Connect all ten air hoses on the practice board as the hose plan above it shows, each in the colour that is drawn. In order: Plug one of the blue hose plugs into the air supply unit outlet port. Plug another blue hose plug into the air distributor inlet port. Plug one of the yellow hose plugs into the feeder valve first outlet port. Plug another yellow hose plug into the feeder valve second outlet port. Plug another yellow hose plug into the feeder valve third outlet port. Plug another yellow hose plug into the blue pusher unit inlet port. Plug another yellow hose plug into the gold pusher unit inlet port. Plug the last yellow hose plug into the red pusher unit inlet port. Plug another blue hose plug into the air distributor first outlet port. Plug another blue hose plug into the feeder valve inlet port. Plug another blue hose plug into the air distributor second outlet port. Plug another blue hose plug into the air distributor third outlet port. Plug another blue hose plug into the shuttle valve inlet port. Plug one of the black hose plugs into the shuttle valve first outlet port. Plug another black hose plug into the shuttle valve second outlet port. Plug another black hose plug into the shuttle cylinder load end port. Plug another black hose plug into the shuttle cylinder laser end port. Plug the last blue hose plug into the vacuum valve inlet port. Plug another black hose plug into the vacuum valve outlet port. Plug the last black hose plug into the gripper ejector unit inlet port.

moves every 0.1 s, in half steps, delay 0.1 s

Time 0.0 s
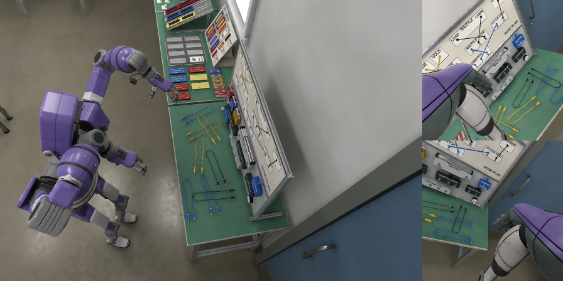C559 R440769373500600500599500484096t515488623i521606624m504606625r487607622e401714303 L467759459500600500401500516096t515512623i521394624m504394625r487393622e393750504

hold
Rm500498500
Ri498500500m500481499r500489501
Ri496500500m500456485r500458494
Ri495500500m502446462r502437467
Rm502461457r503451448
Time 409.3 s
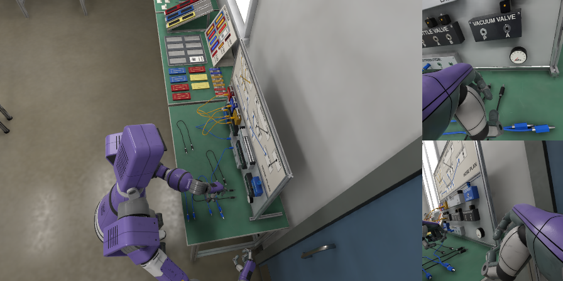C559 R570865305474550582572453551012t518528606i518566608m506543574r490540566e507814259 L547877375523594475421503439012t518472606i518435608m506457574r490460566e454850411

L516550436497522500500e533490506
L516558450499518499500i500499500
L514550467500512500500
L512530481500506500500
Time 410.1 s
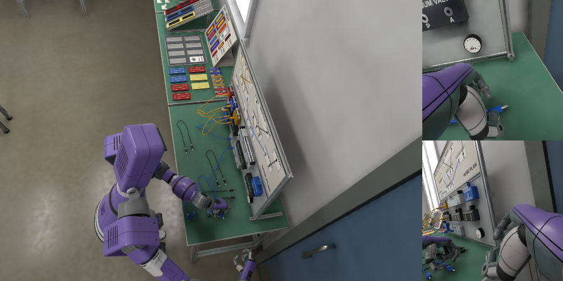C559 R570865305474550582572453551012t518528606i518566608m506543574r490540566e507814259 L551891360518594471411503454012t518472606i518434608m506457574r490460566e460849408

L501506501
L503512503499502499500
L503518503
L501520501500502500500
L501516499
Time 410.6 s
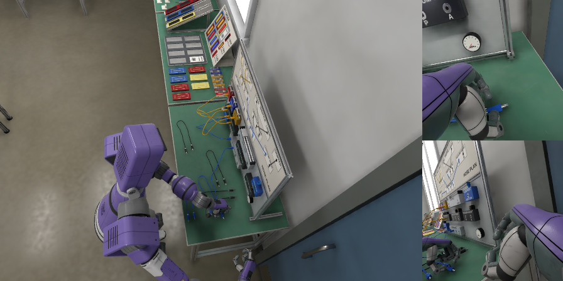C559 R570865305474550582572453551012t518528606i518566608m506543574r490540566e507814259 L552894360518594470411503454012t518472606i518434608m506457574r490460566e459849408

L501510499
L500504500
hold
hold
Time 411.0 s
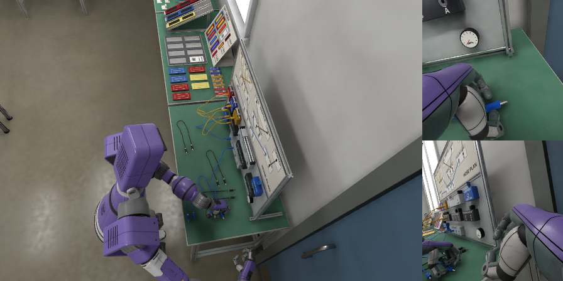C559 R570865305474550582572453551012t518528606i518566608m506543574r490540566e507814259 L552895360518594470411503455012t518472606i518434608m506457574r490460566e459849408

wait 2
L500502500
hold
L500504500
hold
L500504500
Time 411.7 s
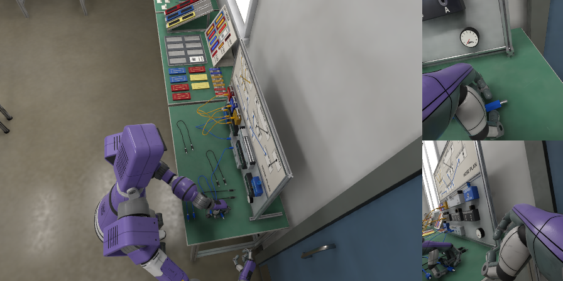C559 R570865305474550582572453551012t518528606i518566608m506543574r490540566e507814259 L552896360518594470411503455012t518472606i518434608m506457574r490460566e459849408

Li499500500
hold
hold
Lt499501501
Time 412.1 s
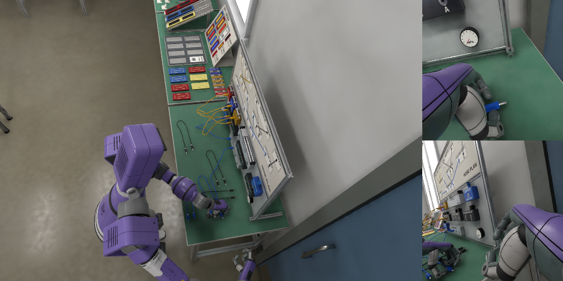C559 R570865305474550582572453551012t518528606i518566608m506543574r490540566e507814259 L552896360518594470411503455012t518472606i517434608m506457574r490460566e459849408

L500502500r500500501
hold
Lt499501502
hold
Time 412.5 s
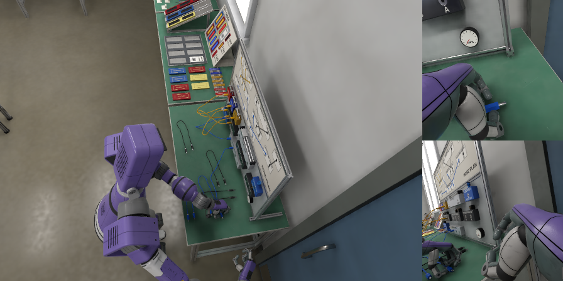C559 R570865305474550582572453551012t518528606i518566608m506543574r490540566e507814259 L552896360518594470411503455013t517472606i517434608m506457574r490460566e459849408

hold
Lt500495500i501505500
hold
Li500505500
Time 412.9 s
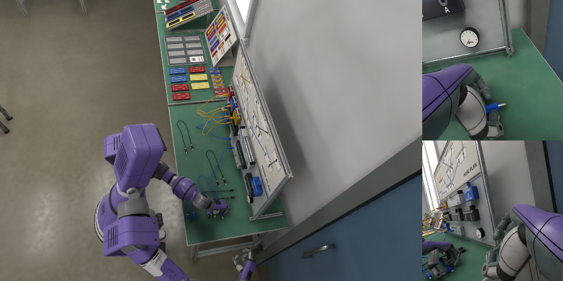C559 R570865305474550582572453551012t518528606i518566608m506543574r490540566e507814259 L552896360518594470411503455011t517472607i517434608m506457574r490460567e459849408

L501502501i500505500
Li501505500
Lt500498500i501505500
Lt500497500i501505500
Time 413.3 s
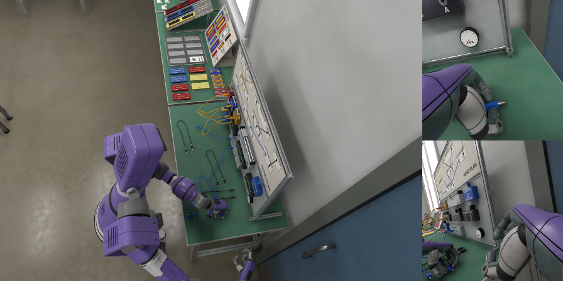C559 R570865305474550582572453551012t518528606i518566608m506543574r490540566e507814259 L552896360518594470411503455004t518468607i518441608m506457574r490460567e459849408

Lt500500499i500501499r500500499
Lt500498498i500503497m500500499r500500498
Lt500497498m500500497r500500497
Lt500496499i500504499r500500497
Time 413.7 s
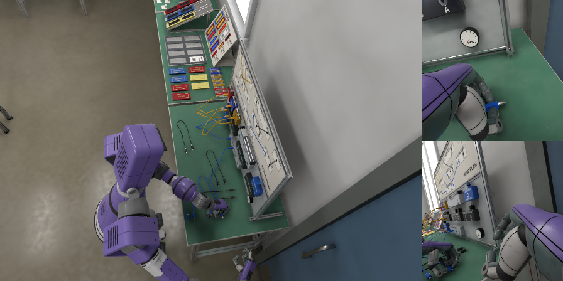C559 R570865305474550582572453551012t518528606i518566608m506543574r490540566e507814259 L552896360518594470411503455003t518468606i519443608m506457574r490460566e459849408

Lt500498499i501503499m500500497r500500497
L500502500i501502499m500500497r500500497
Lt500499499m500500497
Lr500499498
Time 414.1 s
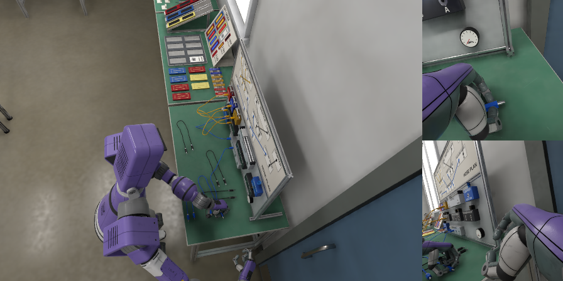C559 R570865305474550582572453551012t518528606i518566608m506543574r490540566e507814259 L552896360518594470411503455001t518466606i519443608m506457569r490460561e459849408

Li500503499r500499499
L500504500
hold
L500502500
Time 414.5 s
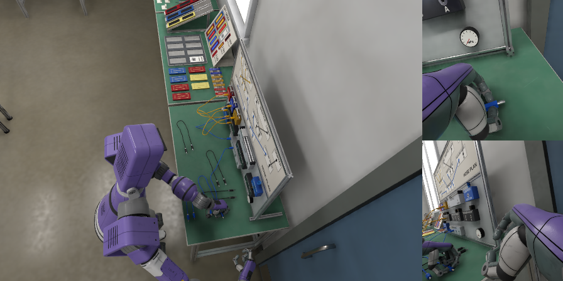C559 R570865305474550582572453551012t518528606i518566608m506543574r490540566e507814259 L552896360518594470411503455001t518466606i519443608m506457568r490459560e459849408

hold
Li500504498
Lm500499499
Lt500498500r500500499
Lm500499498r500499498
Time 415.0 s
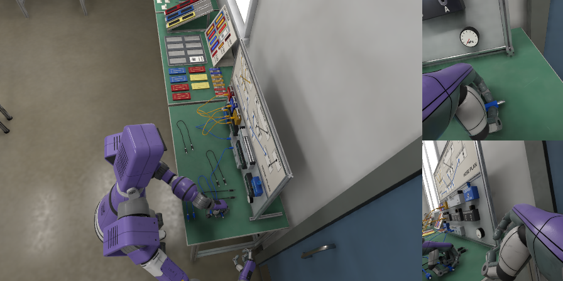C559 R570865305474550582572453551012t518528606i518566608m506543574r490540566e507814259 L552896360518594470411503455002t518466606i518443608m506456567r490459560e459849408

Li501504498
hold
Lm500500499
L500498500t500496498i501506497
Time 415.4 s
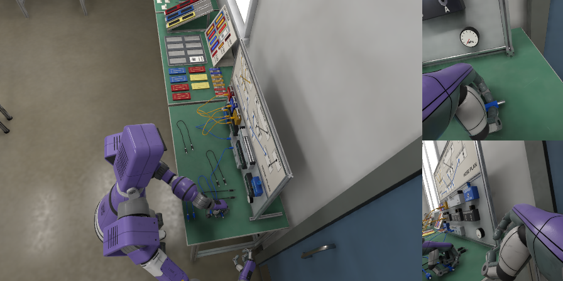C559 R570865305474550582572453551012t518528606i518566608m506543574r490540566e507814259 L552896360518594470411503455002t518466606i519443608m506455565r490458558e459849408

L501492499t500492496i502510495
L500486497i501509495m500500499r500500499
L500480497t500494497i501506497m500500498r499499498
L499480499t500496498i500504498
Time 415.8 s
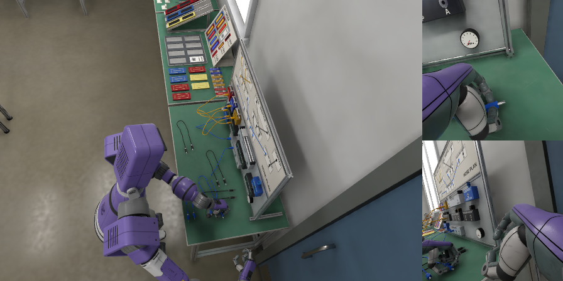C559 R570865305474550582572453551012t518528606i518566608m506543574r490540566e507814259 L552894360518594470411503455001t518466606i519445607m506455564r490458558e459849408

L501480499i501505498
L503486500
L501492501
L500498500
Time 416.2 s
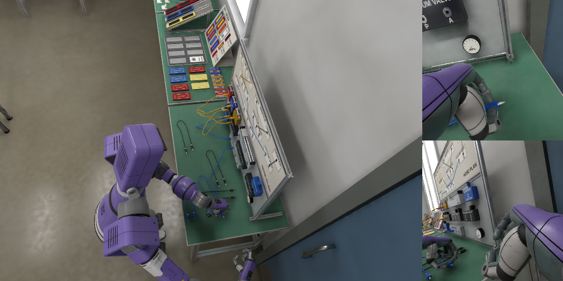C559 R570865305474550582572453551012t518528606i518566608m506543574r490540566e507814259 L552890360518594470411503455001t518466606i519444608m506455563r489457556e460849408

hold
hold
L495490514
L490480532
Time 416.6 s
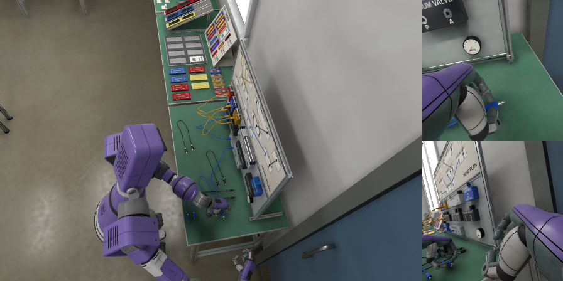C559 R570865305474550582572453551012t518528606i518566608m506543574r490540566e507814259 L552889361518594470411503455001t518466606i519444608m506455563r489457556e459849409

L487468550500498500500
L487458561500496500500e485492549
L482454567501492499500t501495497
L479456570504488498500t501494497i501506497
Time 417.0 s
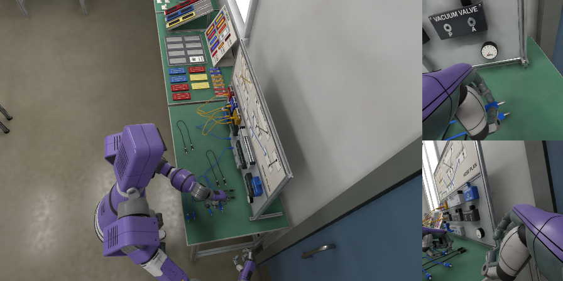C559 R570865305474550582572453551012t518528606i518566608m506543574r490540566e507814259 L549882372519594471412503453001t518466606i519444608m506455563r489457556e457848416

L479466573506482497500t501493497i502507496
L479470576505476494500t501492496i502509495e473494532
L479474576505472494500t500491495
L481474574508470494500t501489495i501510494
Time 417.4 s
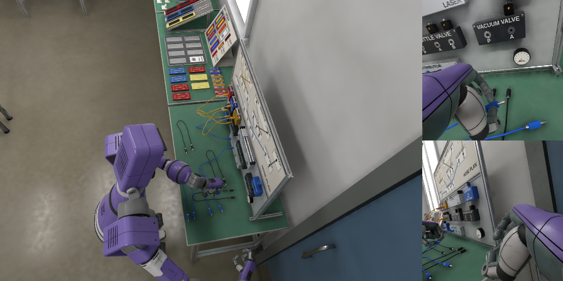C559 R570865305474550582572453551012t518528606i518566608m506543574r490540566e507814259 L544874390527594479422509438001t518466606i520445608m506455563r489457556e449847426

L478474577508468494500
L478474577508470494500e477496519
L481474580508470494500t502489494
L483474577508468494500
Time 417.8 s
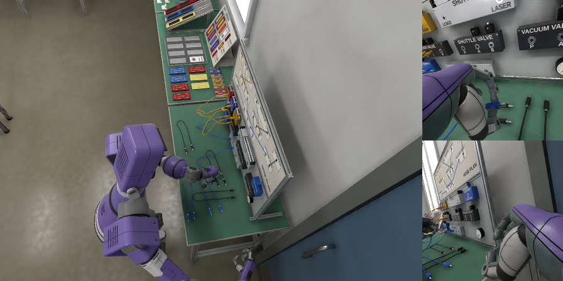C559 R570865305474550582572453551012t518528606i518566608m506543574r490540566e507814258 L539868408535593492439516422000t517466607i526447608m506455563r489457556e443846430

L485474573508468494500
L485476570508470494500t504489493i495509494e491494510
L490480570511472494500
L496482575513470495500t504490494i497508494
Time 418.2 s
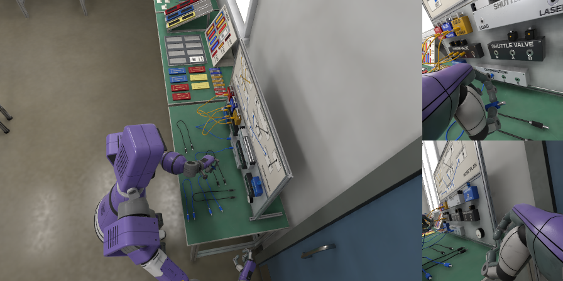C559 R570865305474550582572453551012t518528606i518566608m506543574r490540566e507814259 L536862424540591506459524412000t518465606i520445608m506455563r489457556e441845432

L503488579514470497500t502492496i500507496e513494509
L512488579514472497500t502493496i500506496m500499500
L515490579515472498500t501494497
L515490576515474498500t501496498i500504498
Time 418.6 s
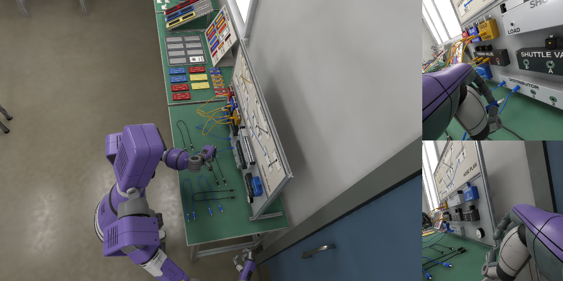C559 R570865305474550582572453551012t518528606i518566608m506543574r490540566e507814259 L538859443539589525480534408001t519466606i519445608m506455563r489457556e445844433

L515490579514474497500e529490510
L516488580514472497500
L519492574513474498500
L527496571511476500500t500494497i501505497
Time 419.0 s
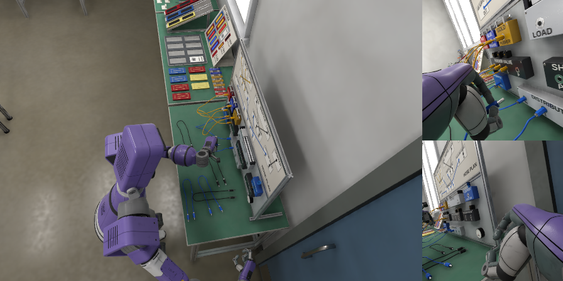C559 R570865305474550582572453551012t518528606i518566608m506543574r490540566e507814259 L541857460534585541499544410001t519466606i519445608m506455563r489457556e452842434

L534500569510480498500t500493496i501506496
L540504569508482500500t500492496i501507496
L549506562504480498500t501491495i502508495
L556504549501480496500t501490495i502509495
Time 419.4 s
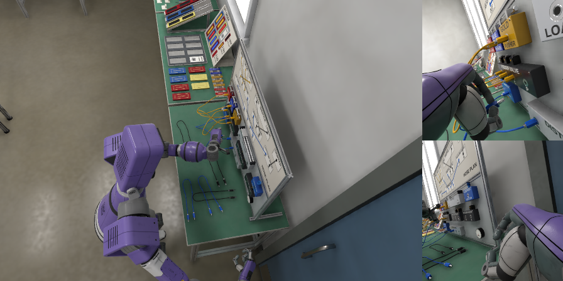C559 R570865305474550582572453552012t518528606i518566608m506543574r490540566e507814259 L550858476527582550513548413001t519466606i519445608m506455563r489457556e465838433

L547502532501484496500t501489494i502510494
L530502517500490497500t501488494i502511494
L514502508500494497500
Lt500492496i501508496
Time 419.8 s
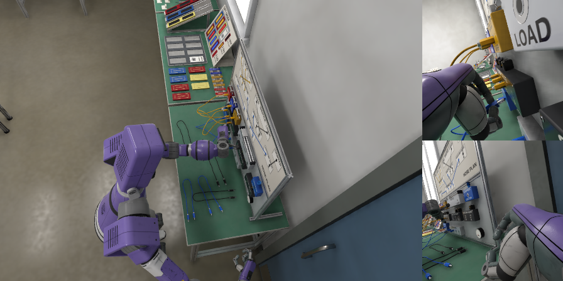C559 R570865305474550582572453552012t518528606i518566608m506543574r490540566e507814259 L557858481524581553522548415001t519466606i519445608m506455563r489457556e475834430

Lt500494497i501505497
hold
L500500500500502500500
L501500501500504500500e496496510
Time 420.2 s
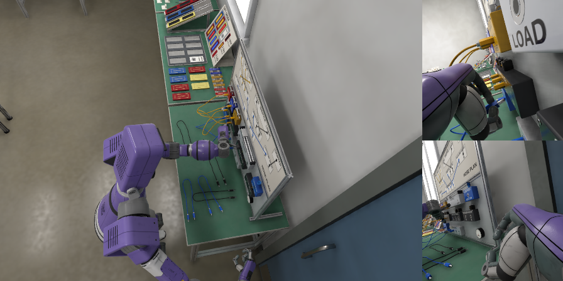C559 R570865305474550582572453551012t518528606i518566608m506543574r490540566e507814259 L557858481525581553522548415001t519466606i519445608m506455563r489457556e475834430

L506500503500506500500
L507498504499506499500
L507498504500506500500
L509498505500508500500
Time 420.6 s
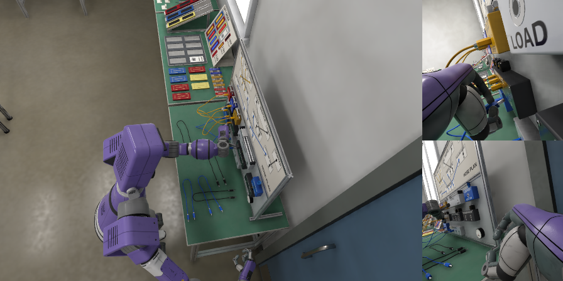C559 R570865305474550582572453551012t518528606i518566608m506543574r490540566e507814259 L559858482527581551519548414001t519466606i519445608m506455563r489457556e474833431

L509500505500508500500
hold
hold
hold
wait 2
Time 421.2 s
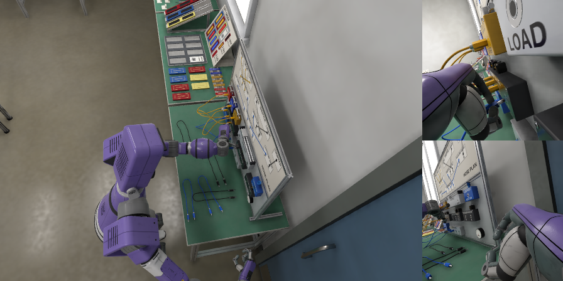C559 R570865305474550582572453551012t518528606i518566608m506543574r490540566e507814259 L560858482529581551516548414001t519466606i519445608m506455563r489457556e474833432

hold
L501498501
L504498501
L506498500
L506498500
L504498501
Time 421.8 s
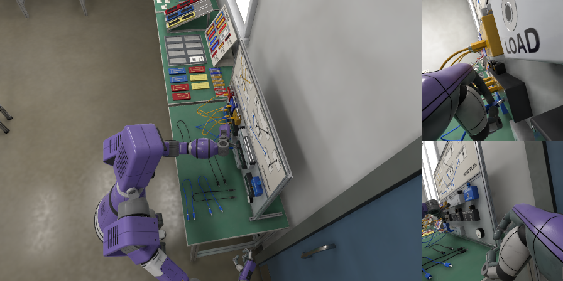C559 R570865305474550582572453551012t518528606i518566608m506543574r490540566e507814259 L561858482529581551516548414001t519466606i519445608m506455563r489457556e475832432

L503500503
hold
hold
hold
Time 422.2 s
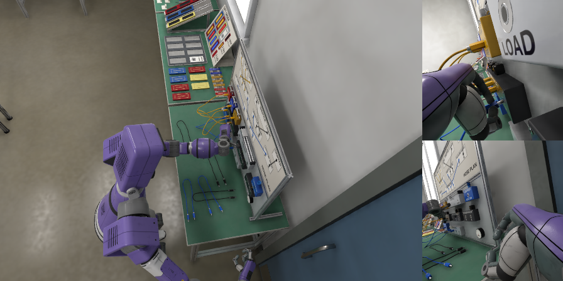C559 R570865305474550582572453551012t518528606i518566608m506543574r490540566e507814259 L561858483529581550516548414001t518466606i519445608m506455563r489457556e475832432

Lt500494497i501506496
Lt500495498i501506497
hold
hold
L503498500
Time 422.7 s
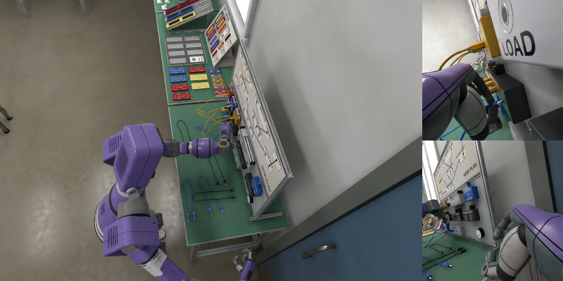C559 R570865305474550582572453551012t518528606i518566608m506543574r490540566e507814259 L561858483529581551516548414001t518466607i519445608m506455563r489457556e475832432

L503496500
L503494500t500494497
L504494501t501492497i502507496
L503494503t501491496i502508495
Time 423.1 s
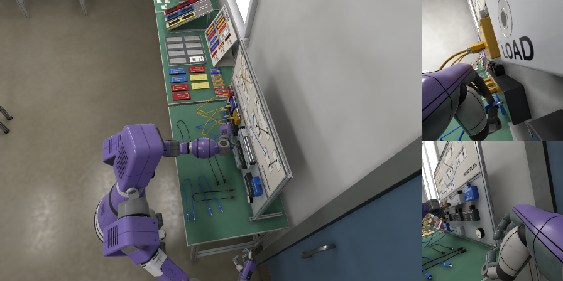C559 R570865305474550582572453551012t518528606i518566608m506543574r490540566e507814259 L561857483529581550515548414001t517466607i519445608m506455563r489457556e475832432

Lt502490495i502509494
Lt502489494i501510494
Lt503488493i501511493
hold
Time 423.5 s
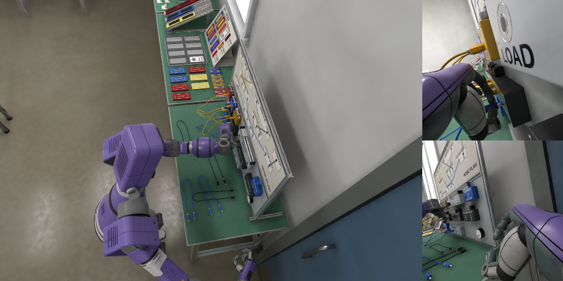C559 R570865305474550582572453551012t518528606i518566608m506543574r490540566e507814259 L561857483529581550515548414001t516466607i520445609m506455563r489457556e476832432

L501498501
hold
hold
hold
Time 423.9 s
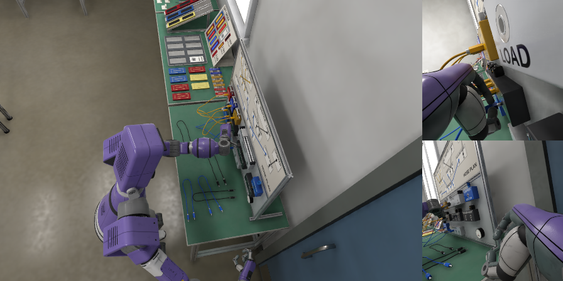C559 R570865305474550582572453551012t518528606i518566608m506543574r490540566e507814259 L562857483529581550515548414001t517466607i519445608m506455563r489457556e476832432

hold
hold
hold
L504498501500500497500t503485491i503513491
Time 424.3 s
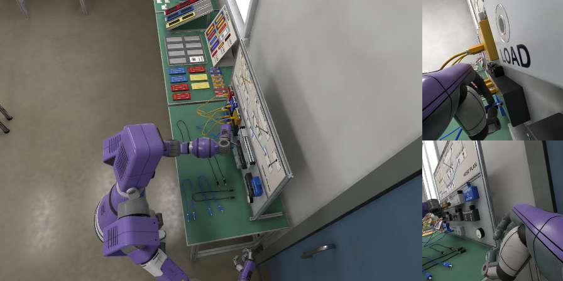C559 R570865305474550582572453551012t518528606i518566608m506543574r490540566e507814259 L562857483529581550515548414001t517466607i519445609m506455563r489457556e476832432

L507498501500500494500t504478486i504519486m500501501
L509498502501500493500t505475484i505521483
L510498504t505475483
L511498502503500494500i505522482m500500499
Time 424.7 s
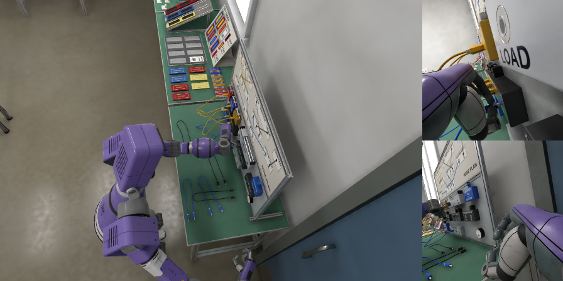C559 R569865305474550582572453551012t518528606i518566608m506543574r490540566e507814259 L562857483531581550516548414000t517466607i519445609m506455563r489457556e476832432

L513498504501500493500
L516498504501500493500
L517500505501500493500
L520498505501500493500
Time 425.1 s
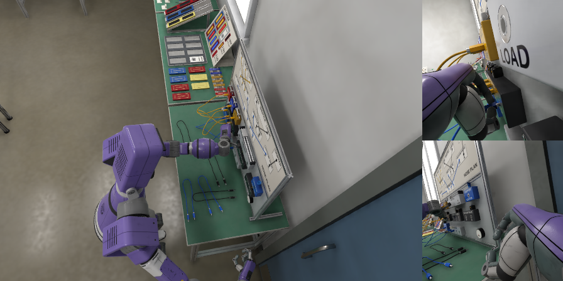C559 R569865305474550582572453551012t518528606i518566608m506543574r490540566e507814259 L563857483534579552519548414000t515465606i519445609m506455563r489457556e476832431

L520498505500500494500
L520498505t507476484
hold
hold
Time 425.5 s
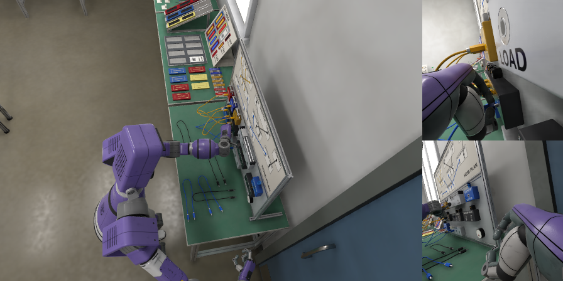C559 R569865305474550582572453551012t518528606i518566608m506543574r490540566e507814259 L564857483536578552521548415000t513465606i519445609m506455563r489457556e477832431

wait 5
L513500504t508478486i505521483
L510500504t506484491i503516489
Lt502494498i501506497
L510500504t500501500i500499500
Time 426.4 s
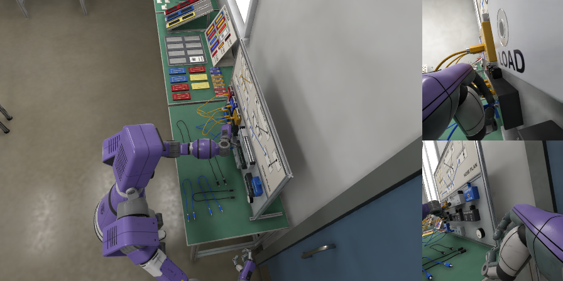C559 R569865305474550582572453551012t518528606i518566608m506543574r490540566e507814259 L564857483536577552521548415000t512465606i519445609m506455563r489457556e477832431

Lt500502500
L504502504500500500500t501502500i500498500
Lt501503500i500497500
Lt501505500i499493500m500500502r500501501
